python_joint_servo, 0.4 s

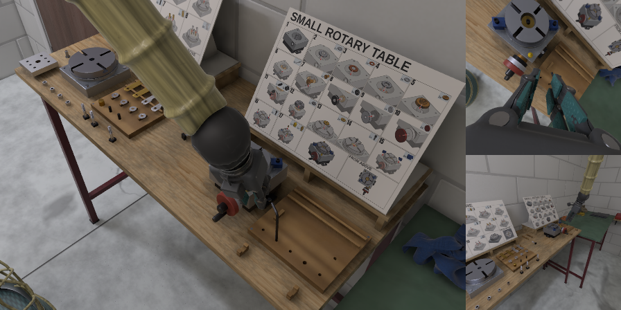R joints 146 13 -44 114 -112 33 -120, 604 -638 1017, 39 0 -92, 31 -94 13, 24. Torso joints 655. Base. Camera 181 -946 1650, 53 45 -71, 65 -76 0
arm.servo_j([2.542, 0.230, -0.774, 1.984, -1.956, 0.570, -2.103])
arm.gripper.move(0.024)
torso.move(0.655)
base.move(0.000, 0.000, 0.000)

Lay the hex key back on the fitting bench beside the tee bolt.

arm.servo_j([2.696, 0.419, -0.729, 2.050, -1.712, 0.434, -2.344])
torso.move(0.656)
